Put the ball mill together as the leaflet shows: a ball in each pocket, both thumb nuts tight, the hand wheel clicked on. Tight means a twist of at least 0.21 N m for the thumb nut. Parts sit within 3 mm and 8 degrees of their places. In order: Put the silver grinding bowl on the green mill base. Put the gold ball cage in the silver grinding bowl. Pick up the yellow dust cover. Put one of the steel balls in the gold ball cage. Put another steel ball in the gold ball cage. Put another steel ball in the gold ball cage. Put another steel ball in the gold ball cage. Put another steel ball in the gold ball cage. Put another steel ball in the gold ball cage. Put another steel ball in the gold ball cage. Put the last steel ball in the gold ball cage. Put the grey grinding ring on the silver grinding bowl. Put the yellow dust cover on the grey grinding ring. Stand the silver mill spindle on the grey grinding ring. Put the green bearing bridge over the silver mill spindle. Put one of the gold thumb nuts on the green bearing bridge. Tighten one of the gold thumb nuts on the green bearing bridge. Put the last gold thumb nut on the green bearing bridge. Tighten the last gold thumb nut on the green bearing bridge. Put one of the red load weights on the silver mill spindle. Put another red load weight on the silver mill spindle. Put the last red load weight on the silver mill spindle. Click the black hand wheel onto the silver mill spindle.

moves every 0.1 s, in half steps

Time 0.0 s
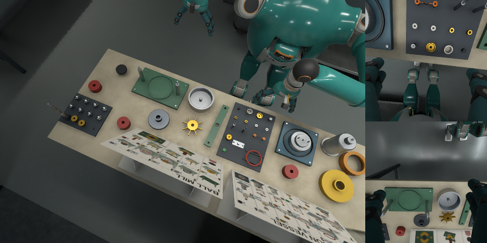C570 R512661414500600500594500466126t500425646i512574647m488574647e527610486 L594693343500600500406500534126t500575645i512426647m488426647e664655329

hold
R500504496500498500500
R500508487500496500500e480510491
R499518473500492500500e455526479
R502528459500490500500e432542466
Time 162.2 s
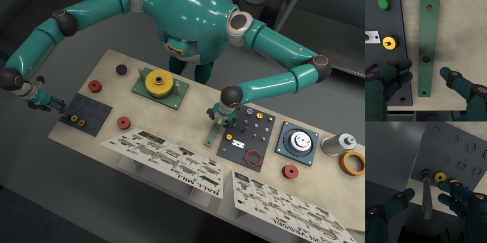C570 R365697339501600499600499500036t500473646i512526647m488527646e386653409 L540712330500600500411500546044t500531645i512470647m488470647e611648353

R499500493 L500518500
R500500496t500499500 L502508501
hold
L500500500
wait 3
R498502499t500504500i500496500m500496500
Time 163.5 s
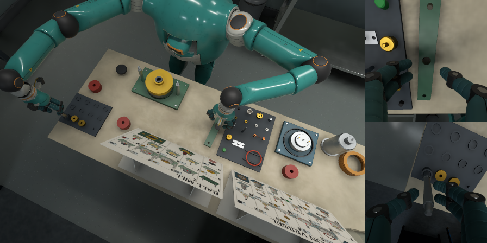C570 R365698338500600499600500500022t500481646i512519647m488520646e387653407 L540714330500600500411500546044t500531645i512470647m488470647e611648352

Rt500505500i500495500m500496500
Rt500505500i500495500m500496500
Rt500505500i500495500m500496500
Rt500505500i500495500m500496500
Rt500505500i500495500m500496500
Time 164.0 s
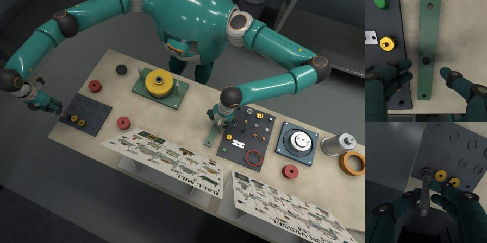C570 R365698338500600499600500500009t500487646i512513647m488515646e387653407 L540714330500600500411500546044t500531645i512470647m488470647e611648352

Rt500505500i500495500m500496500
Rt500500499i500500499m500496501
R500500500t500499499i500500499m500496500
Rm500495500
Rm500494500
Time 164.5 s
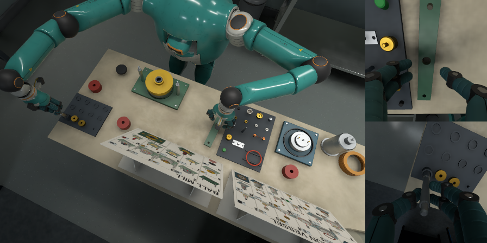C570 R365698338500600499600500500006t500488645i512513647m488508647e387653407 L540714330500600500411500546044t500531645i512470647m488470647e611648352

Rm500495500
Rt500504499i500496499m500498499
Rt500509496i500492497m500496497
Rt500511495i500491496m500495496
Rt500505498i500495498m500501499
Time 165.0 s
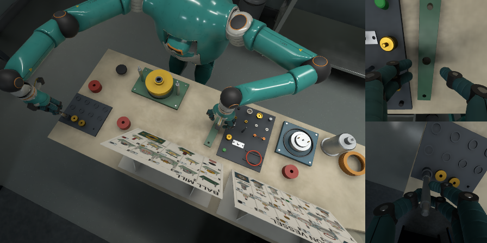C570 R365698338500600499600500500000t500491644i512512646m488502644e387653407 L540714330500600500411500546044t500531645i512470647m488470647e611648352

Rt500495500i500503499m500511501
Rt500489501i500507500m500517502
Rt500488501i500508500m500515502
hold
Rt500497501
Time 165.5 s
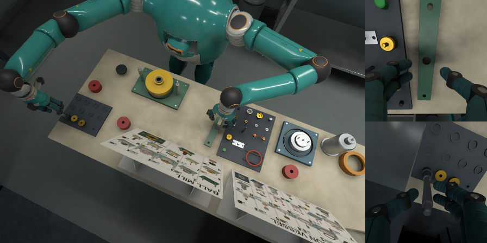C570 R365697338500600499600500500023t500479645i512520646m488519646e387653407 L540714330500600500411500546044t500531645i512470647m488470647e611648352

Ri500501500
hold
R498500504
R499498506
R498498508
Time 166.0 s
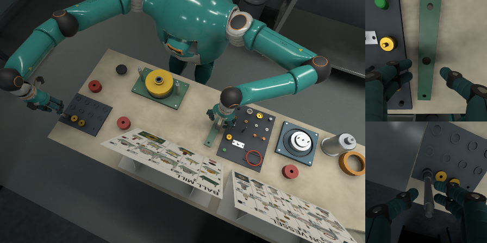C570 R365697339500600499600500500024t500479646i512520646m488520646e387653408 L540714330500600500411500546044t500531645i512470647m488470647e611648352

R498500508
hold
hold
hold
Rt500506499i500495500m500496500
hold
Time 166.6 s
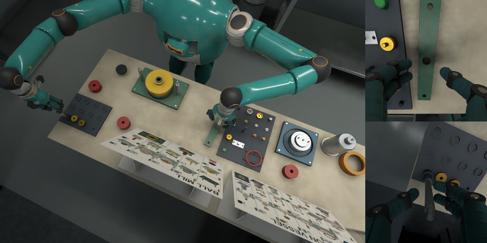C570 R365697340500600499600500500020t500482645i512518646m488518646e386653409 L540714330500600500411500546044t500531645i512470647m488470647e611648352

Rt500506500m500496500
Rt500504500i500495500m500495500
Rt500504500i500495500
Rt500505500i500495500m500495500
Rt500505500i500495500m500495500
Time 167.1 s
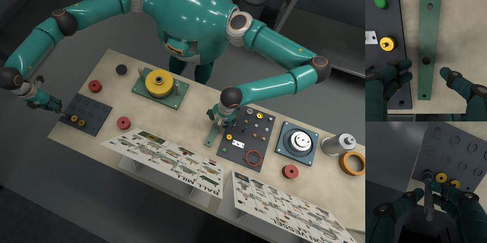C570 R365697340500600499600500500006t500489645i512512647m488512646e386653409 L540714330500600500411500546044t500531645i512470647m488470647e611648352

Rt500504500i500495500m500495500
Rt500505500i500495500m500495500
Rt500501500i500499500m500499500
Rt500506497i500496498m500497498
Rt500510495i500492496m500493497
Rt500513493i500490495m500491496
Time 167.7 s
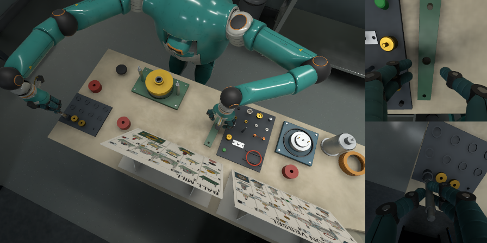C570 R365697340500600499600500500000t500492645i512509647m488509646e386653409 L540714330500600500411500546044t500531645i512470647m488470647e611648352

hold
Ri500490496m500492496
hold
Ri500492497
Rt500509496m500494498
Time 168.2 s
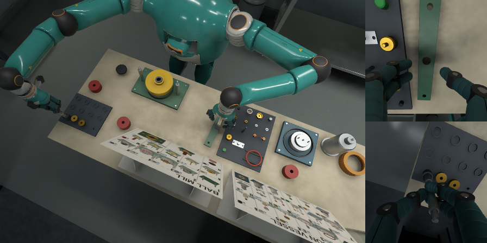C570 R365698340500600499600500500000t500495644i512506645m488505644e386653409 L540714330500600500411500546044t500531645i512470647m488470647e611648352

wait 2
R500500500i500492497
R500504500
R500506500t500503498i500498499m500500499
R497508501t500491500i500508500m500510501
R497510501t500483502i500515501m500516502
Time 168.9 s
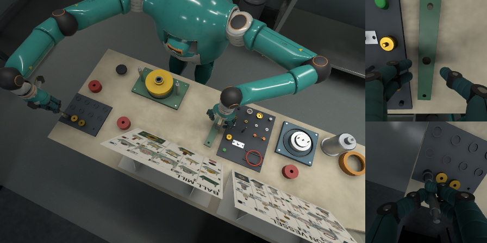C570 R365698340500600499600500500000t500494643i512507645m488505644e386653410 L540714330500600500411500546044t500531645i512470647m488470647e611648352

R496510498t500482502i500516502m500517503
R498510499t500489501i500514502m500517503
Ri500512502m500515503
R506502496i500510501m500513502
R507500494i500508501m500511502
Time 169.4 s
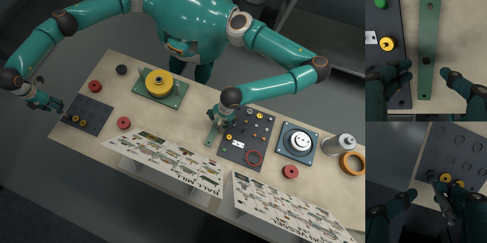C570 R364699340501600499600499500027t500478645i512522646m488521646e386654409 L540714330500600500411500546044t500531645i512470647m488470647e611648352

R508498493i500506501
R506496492i500503501
R505496494i500501501m500504501
Ri500499501m500502501
Ri500497500m500500501
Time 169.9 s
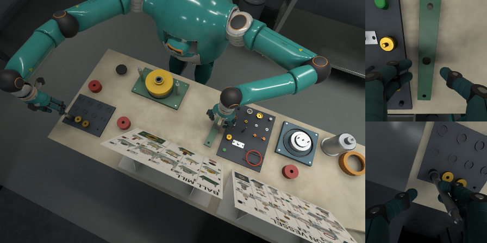C570 R365698338500600499600500500032t500477645i512527647m488527647e387653408 L540714330500600500411500546044t500531645i512470647m488470647e611648352

Ri500496500m500499500
Ri500496500m500498500
Ri500496499m500498499
Ri500496499m500498499
Rm500497499
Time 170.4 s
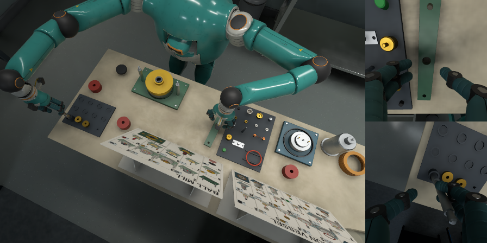C570 R365698338500600499600500500028t500477645i512522647m488524647e387653408 L540714330500600500411500546044t500531645i512470647m488470647e611648352

Ri500498500
Rm500497500
hold
hold
Rm500498499
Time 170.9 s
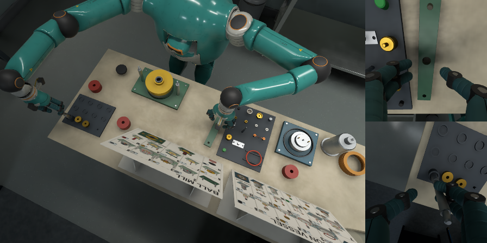C570 R365698338500600499600500500026t500477645i512520647m488522647e387653408 L540714330500600500411500546044t500531645i512470647m488470647e611648352

R499498502
R495496502i500500499m500498499
R492492503i500501499
R493486501
R496482500
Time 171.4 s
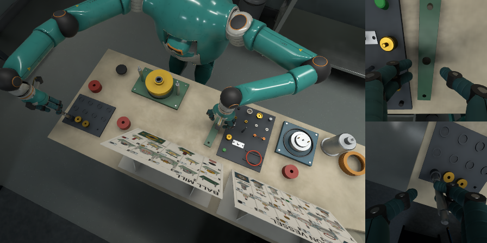C570 R364696338500600499600500500026t500477645i512520646m488521647e388652407 L540714330500600500411500546044t500531645i512470647m488470647e611648352

R499480502i500501500
R498478504i500501500
R498474504
R499476502
R502480501i500501501
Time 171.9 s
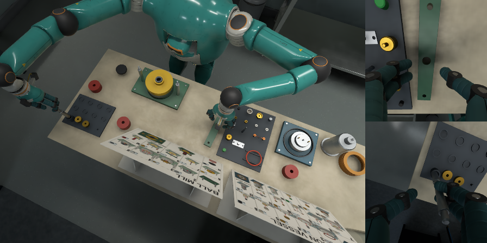C570 R363691339500600499600500500026t500477645i512521646m488521647e389649407 L540714330500600500411500546044t500531645i512470647m488470647e611648352

R502482501
R502484501
R501486503
R501490503
R500492500
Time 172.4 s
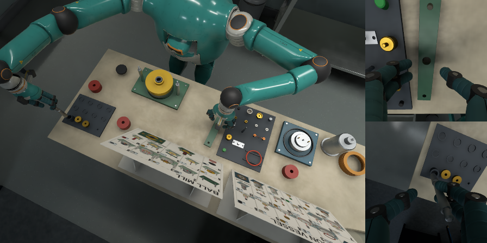C570 R364687339500600499600500500027t500477645i512522647m488520646e389647406 L540714330500600500411500546044t500531645i512470647m488470647e611648352

Ri500499499
hold
hold
hold
Rm500501500
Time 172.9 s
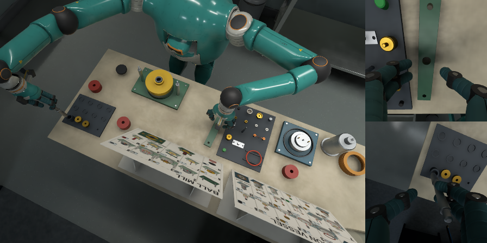C570 R364687339500600499600500500026t500477645i512522647m488520646e390647406 L540714330500600500411500546044t500531645i512470647m488470647e611648352

hold
R502498501
R505496503
R511492505500498500500i500498499
R516486508500496500500
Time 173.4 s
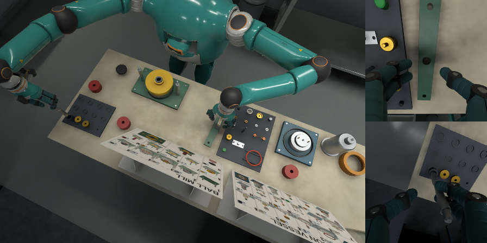C570 R365686339500600499600500500027t500477645i512522647m488520646e389647407 L540714330500600500411500546044t500531645i512470647m488470647e611648352

R524482509500496500500m500501501
R530480512500496500500
R533478513501494498500i500499500
R542474515501492498500
R548470516500492500500e489478524
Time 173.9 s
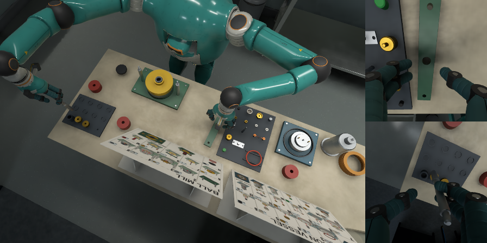C570 R372681342500600499600500505027t500477645i512521646m488521647e385646412 L540714330500600500411500546044t500531645i512470647m488470647e611648352

R557472515500490500500e491468524 Le497494501
R562476518501486498500m500500499e494472522
R567478518499484497500e497472521
R572486516501484498500i500498500e500478515
R573492514501484498500
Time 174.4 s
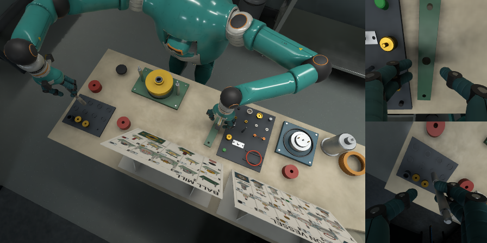C570 R390675347500600499598500518026t500477645i512521647m488521646e384638418 L540714330500600500411500546044t500531645i512470647m488470647e611648353

R574490512501482498500
R574488512500482500500i500499500
R574496512500482500500
R574492512501482498500
R574490512501482498500i500501500
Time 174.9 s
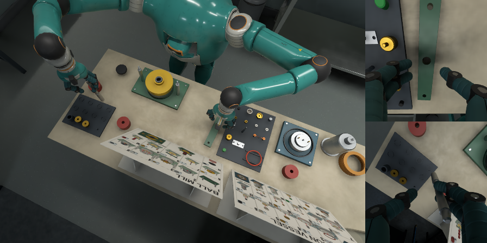C570 R408673350500600499594501533026t500477645i512520647m488522647e385637417 L540714330500600500411500546044t500531645i512470647m488470647e611648353

R574490512501482498500e515476492
R574492512501482498500m500499500e517472492
R574492512500480500500
R571498513500482500500
R572492511499482497500
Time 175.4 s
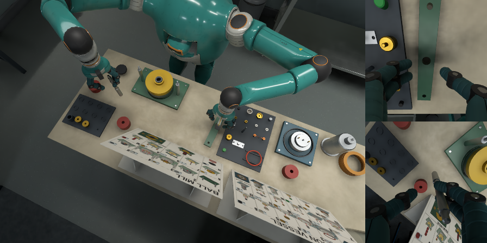C570 R428671353500600499587500549027t500477645i512520647m488522647e390632413 L540714330500600500411500546044t500531645i512470647m488470647e611647353

R574494512501482498500m500498500
R574494517500484500500
R572494525500484500500i500501499
R568496534501486498500m500498499
R561500539501488498500
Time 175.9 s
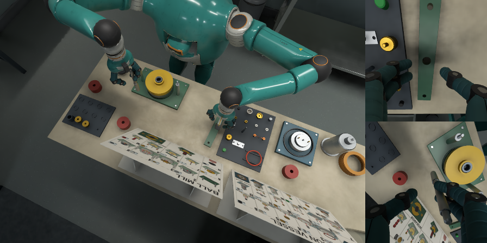C570 R448670358500600499579500562026t500477645i512520646m488521647e395630408 L540714330500600500411500546044t500531645i512470647m488470647e611647353

R554500541501490498500i500501500
R547500542500492500500
R539500540500494500500
R534500536501496498500e508486502
R531500532501496498500
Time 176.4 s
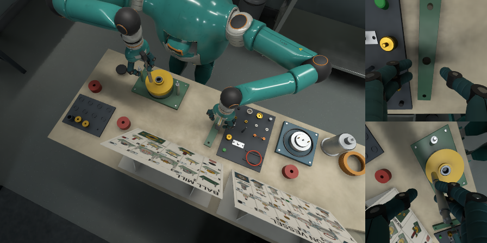C570 R462670370501600499573500568026t500477645i512522646m488520646e398627407 L540714330500600500411500546044t500531645i512470647m488470647e611647353

R529500529500496500500
R525502527500496500500m500501500
R520506523503496499500
R513510515i500499500
R507512508
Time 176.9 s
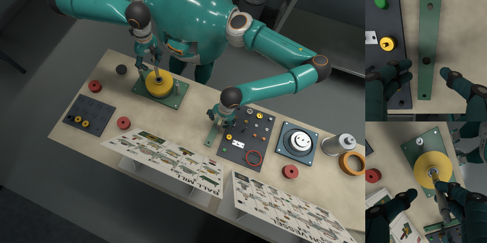C570 R468672377501600500571500570027t500477645i512522646m488521646e400626406 L540714330500600500411500546044t500531645i512470647m488470647e611647353

R503510503
R502508501i500498500
R500504500
Ri500498500
Ri500498500
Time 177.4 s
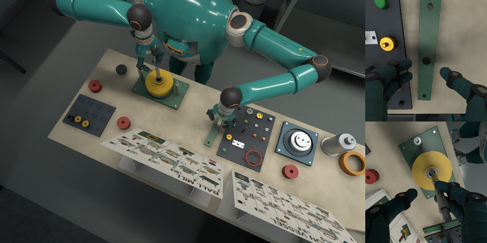C570 R468674377501600500571500570027t500477645i512522647m488521646e400626405 L540714330500600500411500546044t500531645i512470647m488470647e611647353

Ri500498500
Rm500501501
hold
hold
hold
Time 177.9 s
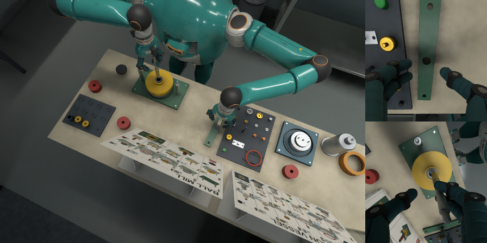C570 R468674377501600500571500570027t500477645i512520647m488522647e400626405 L540714330500600500411500546044t500531645i512470647m488470647e611647353

Ri500499499
Rm500499499
Ri500500499
hold
Ri500501500m500499499
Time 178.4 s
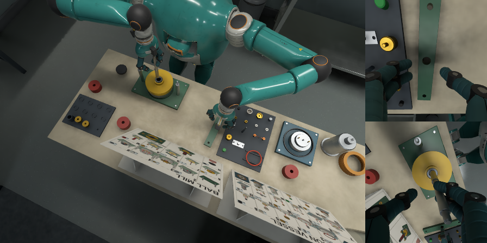C570 R468674377501600500571500570026t500477645i512520646m488522647e400626405 L540714330500600500411500546044t500531645i512470647m488470647e611647353

hold
Ri500501500
hold
Ri500502500m500498499
Rm500498500
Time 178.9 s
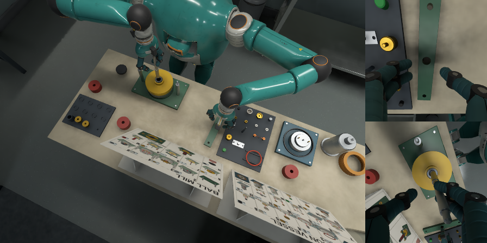C570 R468674377501600500571500570026t500477645i512520646m488522646e400626405 L540714330500600500411500546044t500531645i512470647m488470647e611647353

hold
hold
hold
Ri500500501
hold
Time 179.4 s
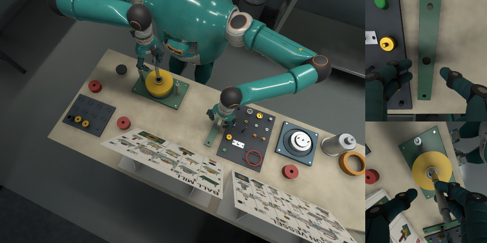C570 R468674377501600500571500570027t500477645i512522646m488520647e400626405 L540714330500600500411500546044t500531645i512470647m488470647e611647353

hold
hold
Ri500499499
Ri500498499
Rm500501500
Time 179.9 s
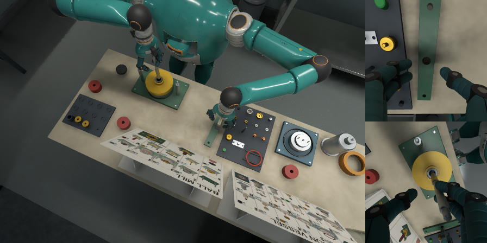C570 R468674377501600500571500570026t500477645i512522647m488520647e400626405 L540714330500600500411500546044t500531645i512470647m488470647e611647353

hold
hold
Ri500498499
Rm500501500
R500502500
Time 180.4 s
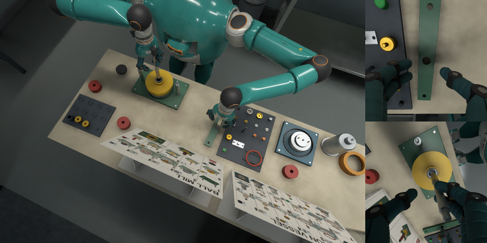C570 R468674377501600500571500570026t500477645i512521647m488520647e400626405 L540714330500600500411500546044t500531645i512470647m488470647e611647353

R499504497501500503500
R499506497503500503500m500501500
R501506498503500503500
R503508499m500501500
R501508498m500501500
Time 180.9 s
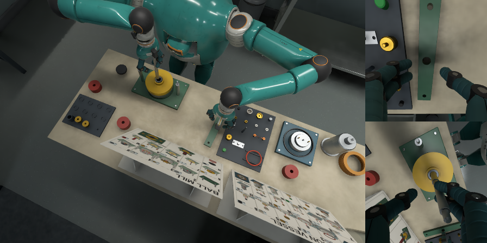C570 R468675377498600501571500570026t500477645i512521646m488521647e401627404 L540714330500600500411500546044t500531645i512470647m488470647e611647353

R500508500502498501500
R500508500i500499500
R500508500500500500500
R500508500
R500506500
